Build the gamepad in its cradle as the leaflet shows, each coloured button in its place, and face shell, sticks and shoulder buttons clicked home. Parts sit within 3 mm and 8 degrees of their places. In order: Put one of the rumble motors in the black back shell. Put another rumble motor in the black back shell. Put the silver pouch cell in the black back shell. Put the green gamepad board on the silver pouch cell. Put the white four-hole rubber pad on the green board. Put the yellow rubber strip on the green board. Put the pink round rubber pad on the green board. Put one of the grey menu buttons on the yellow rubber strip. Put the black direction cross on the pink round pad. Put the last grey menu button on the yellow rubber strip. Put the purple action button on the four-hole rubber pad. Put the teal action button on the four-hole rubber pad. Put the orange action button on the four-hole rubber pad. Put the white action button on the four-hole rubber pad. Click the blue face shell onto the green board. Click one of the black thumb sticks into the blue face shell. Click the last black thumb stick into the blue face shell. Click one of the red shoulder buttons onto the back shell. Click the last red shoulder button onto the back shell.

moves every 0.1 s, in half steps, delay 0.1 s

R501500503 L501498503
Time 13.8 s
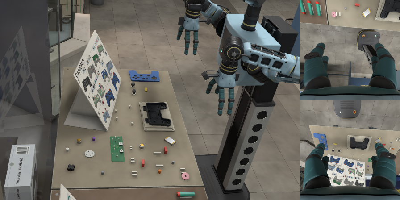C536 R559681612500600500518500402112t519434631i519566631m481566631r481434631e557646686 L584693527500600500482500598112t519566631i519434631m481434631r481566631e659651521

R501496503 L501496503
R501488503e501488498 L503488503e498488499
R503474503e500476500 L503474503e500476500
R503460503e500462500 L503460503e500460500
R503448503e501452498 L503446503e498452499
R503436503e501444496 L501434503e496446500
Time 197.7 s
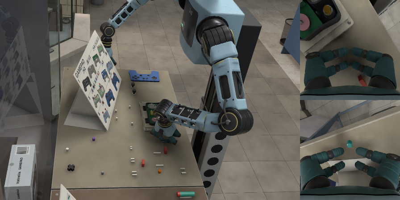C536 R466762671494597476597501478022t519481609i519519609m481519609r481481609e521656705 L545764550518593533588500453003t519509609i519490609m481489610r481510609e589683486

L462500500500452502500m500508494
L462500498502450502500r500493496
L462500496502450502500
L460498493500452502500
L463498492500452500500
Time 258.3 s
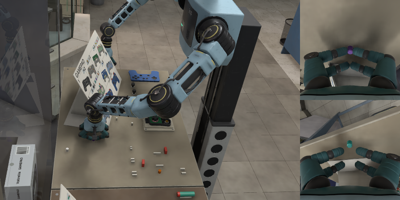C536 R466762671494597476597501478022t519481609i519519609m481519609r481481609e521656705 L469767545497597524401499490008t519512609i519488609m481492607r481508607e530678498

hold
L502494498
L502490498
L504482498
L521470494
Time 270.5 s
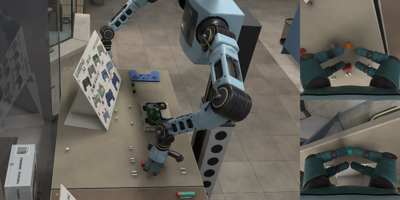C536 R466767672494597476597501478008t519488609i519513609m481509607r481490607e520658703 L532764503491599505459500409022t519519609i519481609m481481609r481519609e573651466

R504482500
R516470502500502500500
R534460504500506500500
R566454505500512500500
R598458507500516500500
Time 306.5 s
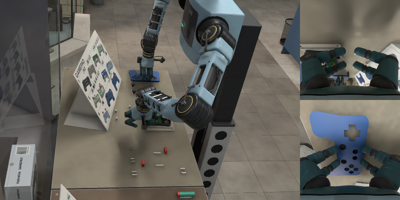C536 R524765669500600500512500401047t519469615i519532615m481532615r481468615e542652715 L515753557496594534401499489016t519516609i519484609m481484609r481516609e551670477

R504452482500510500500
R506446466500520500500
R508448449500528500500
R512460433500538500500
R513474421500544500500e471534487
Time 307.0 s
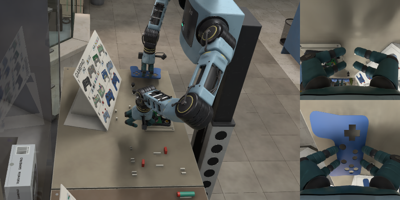C536 R525755663500600500499500400047t519469615i519532615m481532615r481468615e543649716 L516753557496594534401499489016t519516609i519484609m481484609r481516609e551670477

R513486417500550500500e462548478
R514494413500550500500e457558471
R514496413500550500500
R516498411498550500500
R514498411498550500500
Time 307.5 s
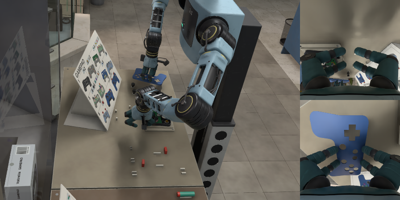C536 R527753648500600501469501405047t519469615i519532615m481532615r481468615e537658712 L515753557496594534401499489016t519516609i519484609m481484609r481516609e551670477

R516498411498552500500
R516498411500552500500
R516500411500552500500
R514500411500550502500
R514498411498550502500
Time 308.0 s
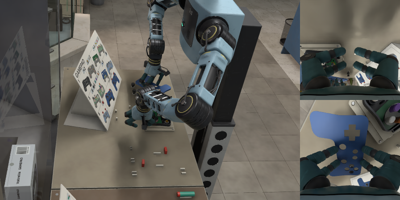C536 R530753630501600500436501423047t519469615i519532615m481532615r481468615e531673701 L515753557496594534401499489016t519516609i519484609m481484609r481516609e551670477

R514498411498550502500e488566426
R514498411498552500500e493562423
R514498411500552500500e497560419
R516498411500552500500
R516498413500550500500
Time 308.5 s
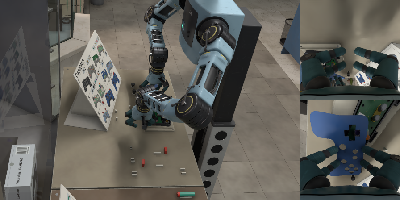C536 R532753611500600500413500451047t519469615i519532615m481532615r481468615e529687686 L515753557496594534401499489016t519516609i519484609m481484609r481516609e551670477

R515498417498548500500
R514498427498542502500
R511498441498534502500
R508498461500524502500
R504498478
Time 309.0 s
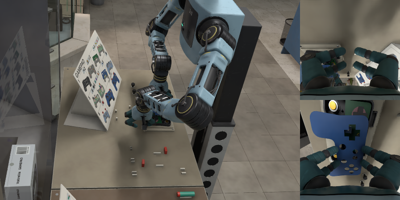C536 R535753594500600500401500483047t519469615i519532615m481532615r481468615e532697669 L516753557496594534401499489016t519516609i519484609m481484609r481516609e551670477

R503504492
R502506498498502500500
R504508500
R504508502
hold
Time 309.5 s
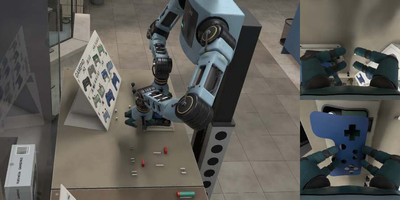C536 R535753592500600500401500488047t519469615i519532615m481532615r481468615e533698668 L515753557496594534401499489016t519516609i519484609m481484609r481516609e551670477

hold
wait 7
R500500504
hold
hold
hold
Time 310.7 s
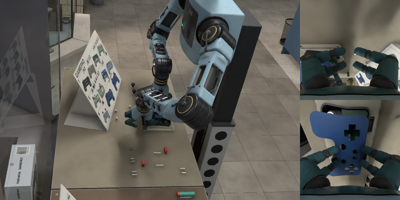C536 R535754592500600500401500488047t519469615i519532615m481532615r481468615e533698668 L516753557496594534401499489016t519516609i519484609m481484609r481516609e551670477

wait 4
R502500500
R500502496
R499504492
R498504486
R496504483
R496504483
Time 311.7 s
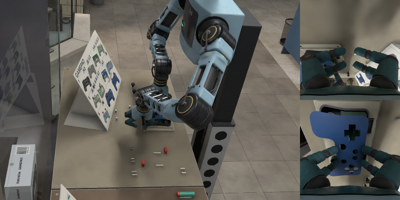C536 R535755591500600500401500487047t519469615i519532615m481532615r481468615e533698667 L516753557496594534401499489016t519516609i519484609m481484609r481516609e551670477

R495504487
R497502492
R498504496
hold
R502504500
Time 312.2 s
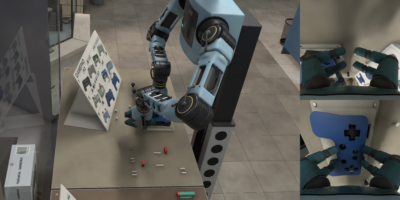C536 R534756588500600500401500488047t519469615i519532615m481532615r481468615e533699664 L516753557496594534401499489016t519516609i519484609m481484609r481516609e551670477

R502504500
R502506502
R502508502
R502508502
R502508502
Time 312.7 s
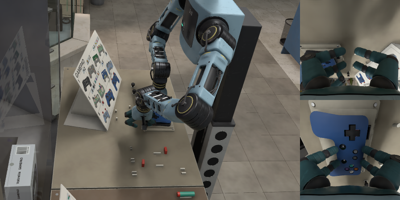C536 R534757588500600500401500487047t519469615i519532615m481532615r481468615e533699664 L516753557496594534401499489016t519516609i519484609m481484609r481516609e551670477

R502506500
R502506500
hold
hold
R502502502
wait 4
R502506502t500515494i500478490m500478490r500521491e494498501
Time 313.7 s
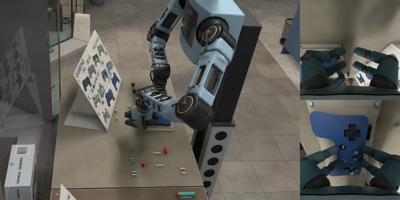C536 R534758588500600500401500488047t519469615i519532615m481532615r481468615e533699664 L516753557496594534401499489016t519516609i519484609m481484609r481516609e551670477

R502510502t500515493i500477489m500477489r500522490
R502512502t500516493r500523490
R502514502
R502516502
R502514502
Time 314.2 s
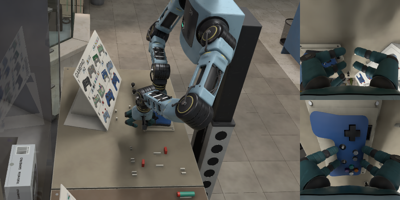C536 R534759588500600500401500488047t519469615i519532615m481532615r481469615e532698664 L516753557496594534401499489016t519516609i519484609m481484609r481516609e551670477

R502510502
R502506502
R500500502
R502494502
hold
R502492502498500500500
hold
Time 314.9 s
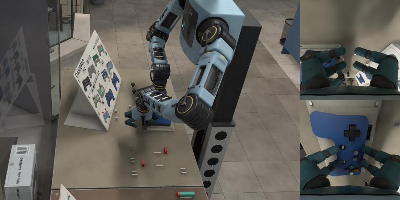C536 R534758588500600500401500488047t519469615i519532615m481532615r481469615e533699664 L515753557496594534401499489016t519516609i519484609m481484609r481516609e551670477

hold
hold
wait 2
R502502500 L501498494
R502504500 L502496484
R502506500 L502496464498496500500
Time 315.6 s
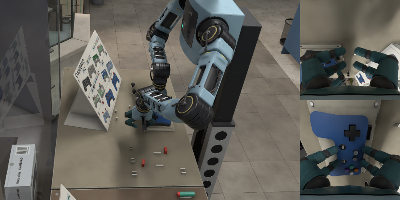C536 R534758588500600499401500488047t519469615i519532615m481532615r481469615e533698664 L515753556496594534401499489016t519516609i519484609m481484609r481516609e551670477

R502506502t500512495i500482493m500482493r500518493 L504498448498492500500
Rt500504499i500494498m500494498r500506498 L505500438498482500500
Rt500498501i500502501m500502501r500498501 L503500436498474500500t500506500i500494500m500494500r500506500
R502500502t500496503i500504503m500504503r500496503 L501502438496466498500t500510501i500490501m500490501r500510501
R502494502 L501504440496460498500
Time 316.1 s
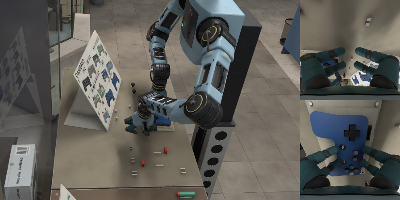C536 R534759588500600499401500487049t519468616i519532616m481532616r481468616e533699664 L516753544492594532403500476025t519521610i519480609m481480609r481520609e557663471

R502486502 L501506440496456498500i500494501m500494501r500506501
R500480504i500503502m500503502 L501506442496454500500
R497480510502498500500i500501501m500501501 L500508444496454500500
R494484521504494500500 L500508448496454500500
R483490544506488501500 L501508452494456497500
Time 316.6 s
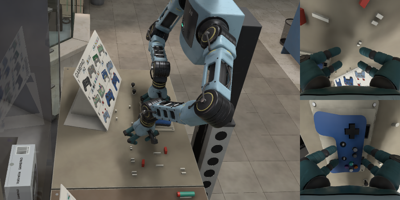C536 R534756589500600500401500487056t519465618i519536619m481536619r481465618e532698665 L515755532484595527414500450036t519526610i519474610m481474610r481526610e563659469

R472494567510480503500t500508494i500492494m500492494r500508494 L501510454494456497500
R459496594514470504500t500511491i500488491m500488491r500511491e471464563 L499510458496456496500
R449496613518464504500t500510492i500489491m500489491r500510492e467454575 L499510458496454498500
R441496626521460506500t500502499i500497499m500497499r500503499e471444581 L501508460496454498500
R439496630521458506500t500505498i500491496m500492496r500509496e478440584 L500508462496454498500
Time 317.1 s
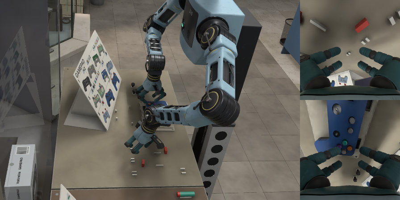C536 R524754608496600509406500467034t519475610i519525611m481525611r481475611e527691678 L515757522479596517437500423036t519526610i519474610m481474610r481526610e567657468

R439494632521458508500t500501499i500499499m500499499r500501499e487434583 L502508466496454496500
R439492632521458510500t500506496i500492495m500492495r500508495e492432584 L502508468498454496500
R439494630521458512500t500499500i500502499m500501499r500498499e501430581 L501506470498456496500
R441496626521458512500i500502500r500498500 L501506472498456496500
R447502615517462512500 L501504474498456496500
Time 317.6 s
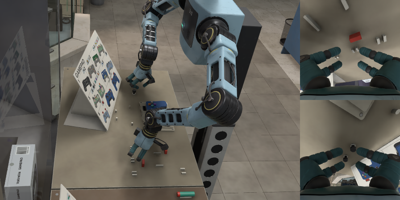C536 R512753632486597519419500442027t519478608i519521608m481521608r481479608e525680693 L515759515478597510462501408036t519526610i519474610m481474610r481526610e568656467

R454508599515468512500 L501504476498454496500
R470516573511476509500 L502504480498458496500
R480520550507484507500 L502504484498462498500
R491520527 L501502488498472498500
R496516514 L501502492498480498500
